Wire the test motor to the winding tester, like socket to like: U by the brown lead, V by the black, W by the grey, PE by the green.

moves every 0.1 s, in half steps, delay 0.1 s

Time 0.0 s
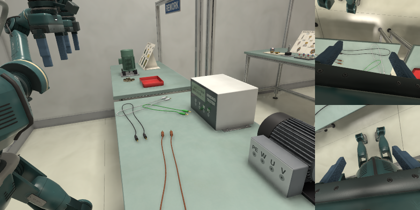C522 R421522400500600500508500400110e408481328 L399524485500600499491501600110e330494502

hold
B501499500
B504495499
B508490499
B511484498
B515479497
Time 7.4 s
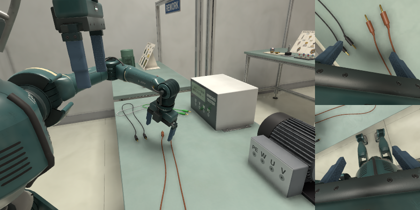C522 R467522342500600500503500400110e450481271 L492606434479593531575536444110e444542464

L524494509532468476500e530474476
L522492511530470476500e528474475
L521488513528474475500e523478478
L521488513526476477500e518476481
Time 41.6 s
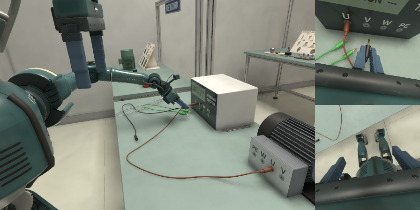C522 R467522342500600500503500400110e450482271 L530601485570570510514500401012e416546473

L536518511499486502500
L521510506
L508504502500498500500
hold
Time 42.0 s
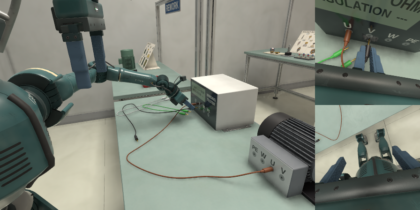C522 R467522342500600500503500400110e450482271 L538604487569571515522500402012e426545471

L500500500
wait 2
L503500503
L507500504
L509500505
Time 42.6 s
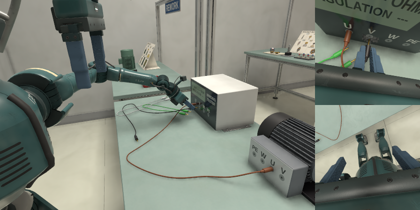C522 R467522342500600500503500400110e450482271 L538604488569571516522500402012e427545471

L510500503
L510500501
L510500503
L510500503
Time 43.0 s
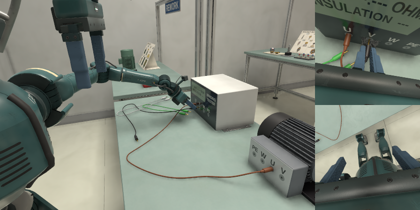C522 R467522342500600500503500400110e450482271 L540604488569571515522500402012e429545470

L511500503
L511500503
L513500504
L513500504
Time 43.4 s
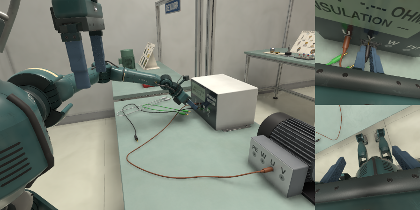C522 R467522342500600500503500400110e450482271 L542605489569571515522500402012e432546469

L513498504
L515500505
L517500505
L521500506
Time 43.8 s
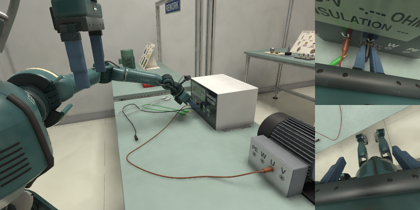C522 R466521341500600500503500400110e450482271 L543604489568572515522500402012e433546469

L521500506
L513500504
L510498503
L505498504
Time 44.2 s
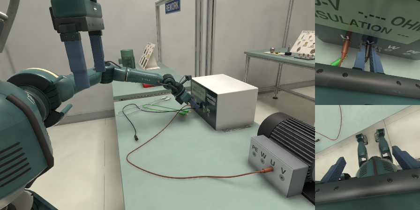C522 R466521341500600500503500400110e450482271 L544605489568572515522500402012e435546468

L501498502
L499498502
L498498499
L496498499
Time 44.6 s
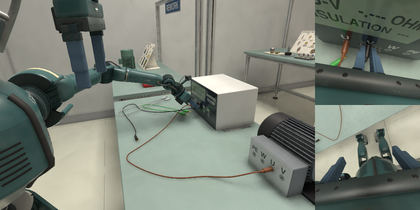C522 R467522342500600500503500400110e450482271 L544605489568571515522500402012e434546469

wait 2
L498498499
hold
L498498499
hold
L500500500
hold
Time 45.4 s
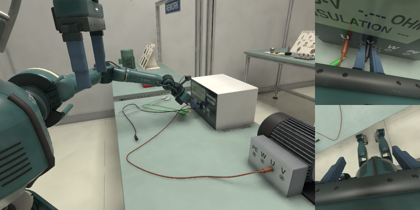C522 R467522342500600500503500400110e450482271 L544605489569571515522500403012e433546469

hold
hold
L500500500500500500510
hold
hold
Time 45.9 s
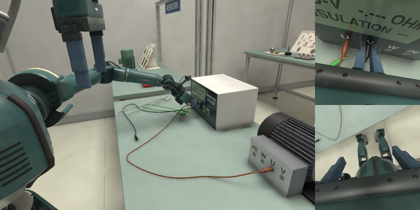C522 R467522342500600500503500400110e450482271 L544605489569571515522500403016e434546469

hold
L498500499500500500504
L494494498
L486488498
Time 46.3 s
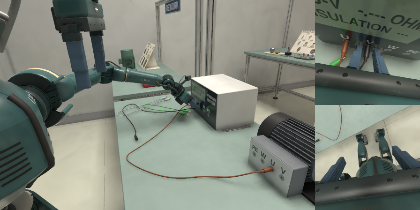C522 R467522342500600500503500400110e450482271 L544605489569571515522500402026e434546469

L473478494500506500500
L458468487500512500500
L446468479500520500500
L436476470500530500500
